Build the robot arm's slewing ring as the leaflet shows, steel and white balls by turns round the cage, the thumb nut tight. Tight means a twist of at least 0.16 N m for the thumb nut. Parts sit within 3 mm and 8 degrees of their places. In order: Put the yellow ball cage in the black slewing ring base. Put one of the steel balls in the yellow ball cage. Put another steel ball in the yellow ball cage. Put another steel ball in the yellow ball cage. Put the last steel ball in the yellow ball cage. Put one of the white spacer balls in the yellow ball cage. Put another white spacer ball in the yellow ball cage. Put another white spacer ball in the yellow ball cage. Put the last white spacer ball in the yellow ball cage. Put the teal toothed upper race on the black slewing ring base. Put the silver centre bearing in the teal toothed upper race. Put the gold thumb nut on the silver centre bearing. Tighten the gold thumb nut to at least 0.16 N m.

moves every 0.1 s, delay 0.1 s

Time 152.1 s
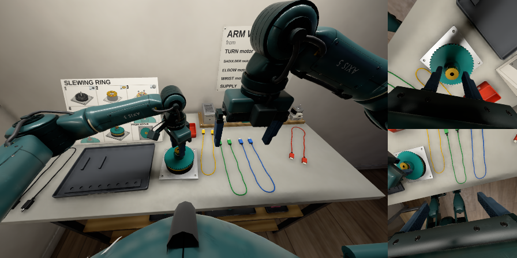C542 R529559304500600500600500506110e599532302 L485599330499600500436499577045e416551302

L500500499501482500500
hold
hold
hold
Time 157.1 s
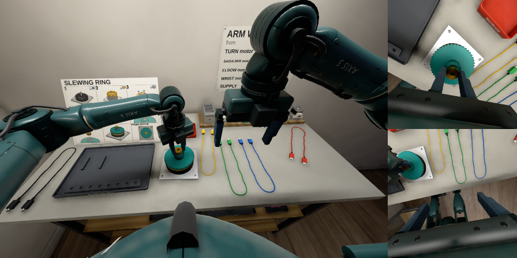C542 R529559304500600500600500506110e599532302 L485599330501600501591499541030e415548302

L500500500500540501500
L500500500500540500500
L500500500500540500500
L500500500500541501500
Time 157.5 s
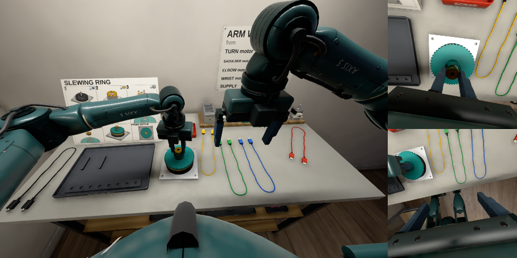C542 R529559304500600500600500506110e599532302 L485599330501600501597499476030e415547302

L500500500500537501500
L500500500500522500500
L500500500500507500500
hold
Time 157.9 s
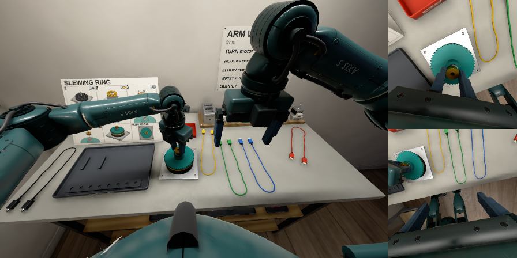C542 R529559304500600500600500506110e599532302 L485599330501600500579499439030e415546302

hold
L500500500500500500516
hold
hold
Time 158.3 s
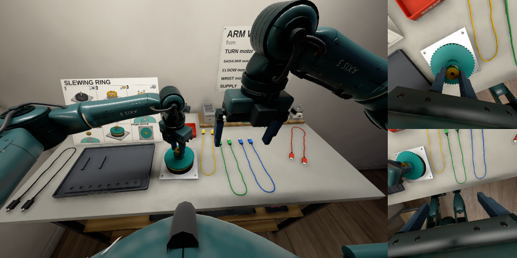C542 R529559304500600500600500506110e599532302 L485599330501600500579499439035e415546302

hold
hold
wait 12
L500500500500497500500
L500500500500486500500
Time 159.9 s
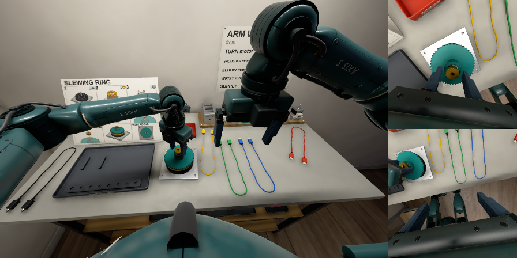C542 R529559304500600500600500506110e599532302 L485599330501600500579500439046e415546302

L500500500500475500500
L500500500500470500500
L500500500500469500500
L501500500500469500500
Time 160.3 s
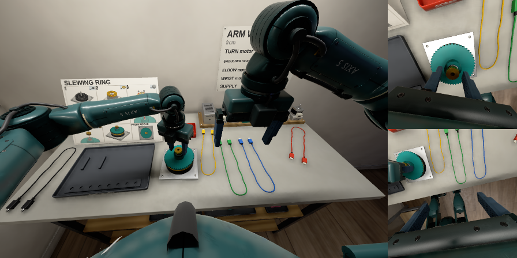C542 R529559304500600500600500506110e599532302 L485599330501600501594500466046e415547302

L501500501500469500500
L500500501500469500500
L500500500500468500500
L500500500500468500500
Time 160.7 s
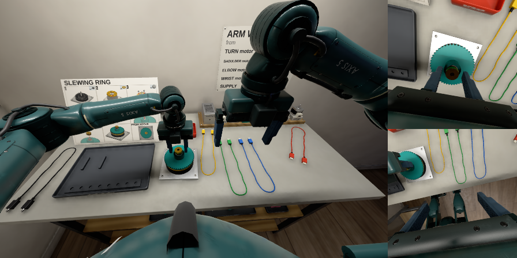C542 R529559304500600500600500506110e599532302 L485599330500600501599500517046e415547302

L500500500500469500500
L499500500501469500500
L499500500501469500500
L500500500500469499500
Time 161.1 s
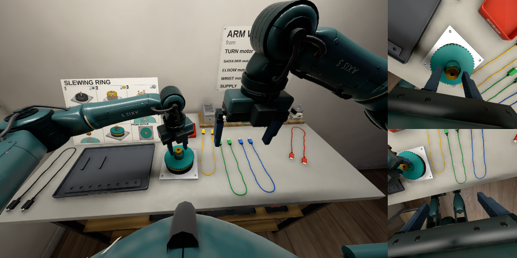C542 R529559304500600500600500506110e599532302 L485599330500600502580499560046e415548302

L500500500500469499500
L500500500500469500500
L500500500500469500500
L501500500500468500500
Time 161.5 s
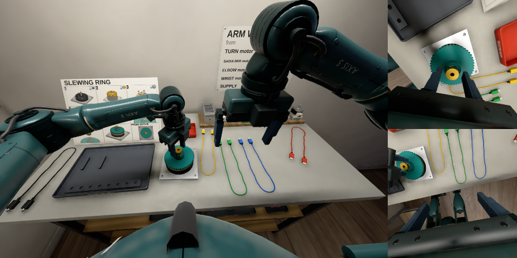C542 R529559304500600500600500506110e599532302 L485599330500600501550499586046e415549302

L500500501500468500500
L500500500500469500500
L500500500500469500500
L500500500500469500500
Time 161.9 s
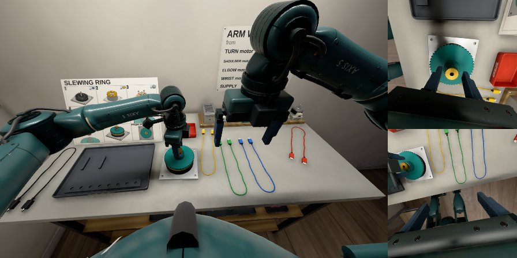C542 R529559304500600500600500506110e599532302 L485599330499600501506499600046e416550302

L500500500500469500500
L500500500500469500500
L500500500500468500500
L500500499500469500500
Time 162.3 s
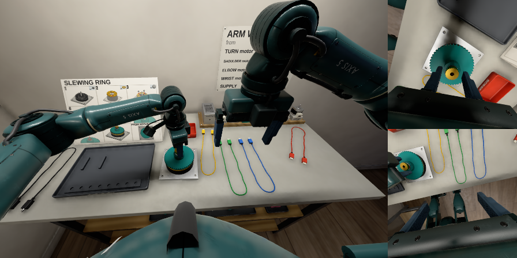C542 R529559304500600500600500506110e599532302 L485599330499600501455499589046e416551302

L500500499500469500500
L500500500500472500500
L500500500500483500500
L500500500500494500500
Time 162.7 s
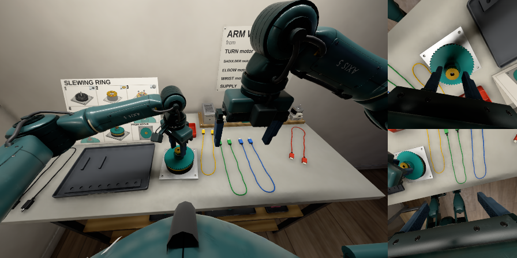C542 R529559304500600500600500506110e599532302 L485599330499600500422499563046e416552302

hold
hold
hold
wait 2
L500500500500500500493
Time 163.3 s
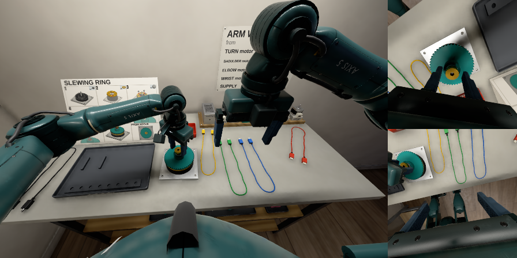C542 R529559304500600500600500506110e599532302 L485599330499600500421499561046e416552302

hold
L500500500500500500493
hold
L500500500500500500493
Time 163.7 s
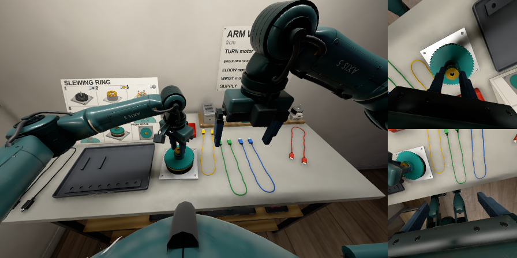C542 R529559304500600500600500506110e599532302 L485599330499600500421499561033e416552302

hold
L500500500
hold
L500500500500500500493
L500500500500500500504
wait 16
L500500500500504500500
L500500500500518500500
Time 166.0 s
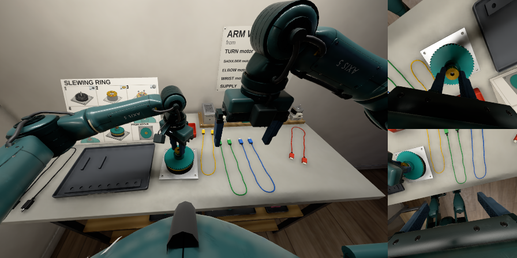C542 R529559304500600500600500506110e599532302 L485599330499600500421499562030e416552302

L500500500500533500500
L500500500500540500500
L500500500500541500500
L500500500500540500500
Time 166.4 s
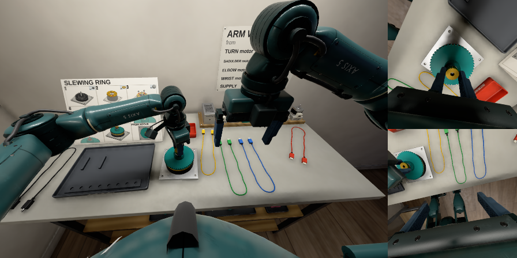C542 R529559304500600500600500506110e599532302 L485599330499600501465499594030e416551302

L500500500500540500500
L500500500500540500500
L500500500500540500500
L500500500500540500500
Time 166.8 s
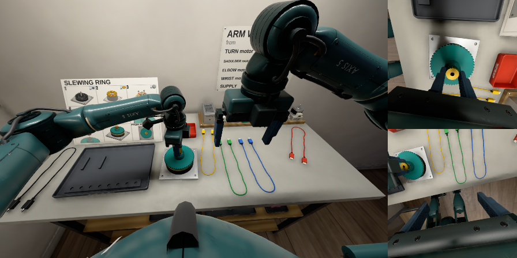C542 R529559304500600500600500506110e599532302 L485599330499600501516499599030e416550302

L500500500500541500500
L500500500500541500500
L500500500500540500500
L500500500500540500500
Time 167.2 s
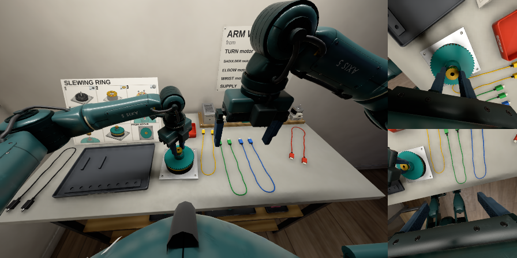C542 R529559304500600500600500506110e599532302 L485599330500600501569499572030e415548302

L500500500500540500500
L500500500500541500500
L500500500500540500500
L500500500500540500500
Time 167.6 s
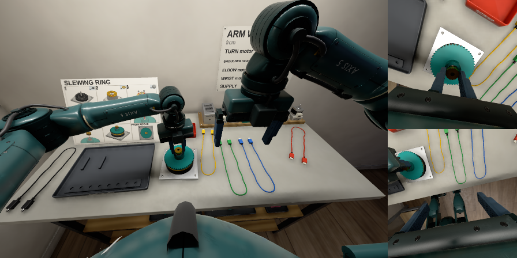C542 R529559304500600500600500506110e599532302 L485599330501600501598499520030e415547302

L500500500500540500500
L500500500500541500500
L500500500500541501500
L500500500500536501500
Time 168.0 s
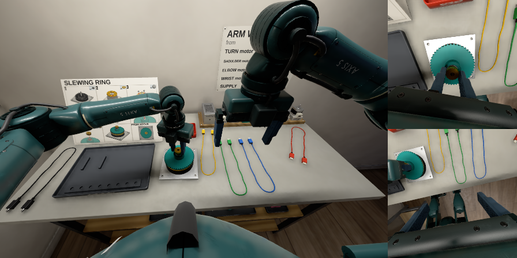C542 R529559304500600500600500506110e599532302 L485599330501600500589499455030e415546302

L500500500500522500500
hold
L500500500500501500500
hold
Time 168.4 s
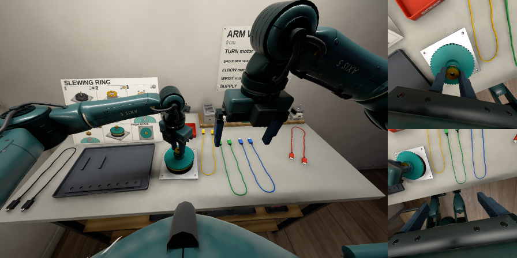C542 R529559304500600500600500506110e599532302 L485599330501600500579499439030e415546302

L500500500500500500516
hold
hold
hold
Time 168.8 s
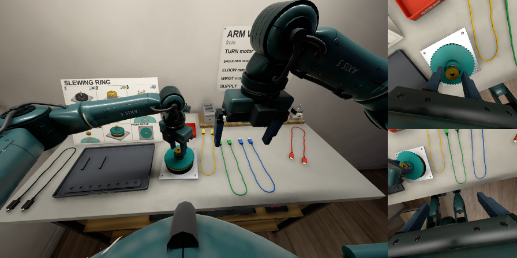C542 R529559304500600500600500506110e599532302 L485599330501600500579499439046e415546302

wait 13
L500500500500497500500
L500500500500486500500
L500500500500475500500
L500500500500469500500
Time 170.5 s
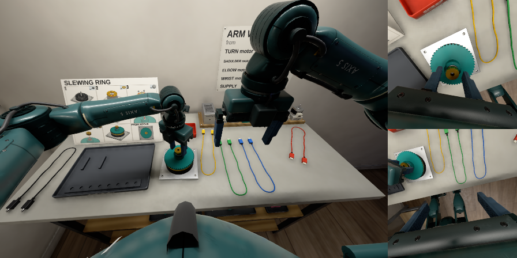C542 R529559304500600500600500506110e599532302 L485599330501600500584499446046e415546302

L500500500500468500500
L500500500500469500500
L500500500500469500500
L500500500500469500500
